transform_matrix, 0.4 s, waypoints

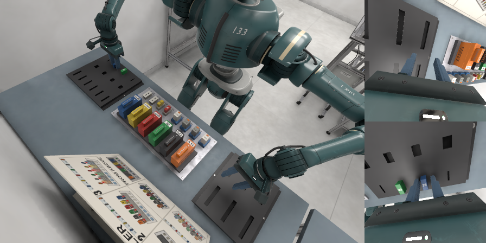R 315 -403 14, 0 0 -100, 0 -100 0, 28. L 408 330 63, 26 -33 -91, 0 -94 34, 46. Base. Camera 689 272 668, -46 -29 -84, -66 74 11
right matrix: 1.000 0.004 -0.001 0.315 0.004 -1.000 -0.002 -0.403 -0.001 0.002 -1.000 0.014; gripper: 0.028
left matrix: 0.966 -0.002 0.260 0.408 0.087 -0.941 -0.328 0.330 0.245 0.340 -0.908 0.063; gripper: 0.046
base: 0.000 0.000 0.000

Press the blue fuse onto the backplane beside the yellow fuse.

right matrix: 1.000 0.004 0.000 0.315 0.004 -1.000 -0.002 -0.403 0.000 0.002 -1.000 0.014; gripper: 0.000
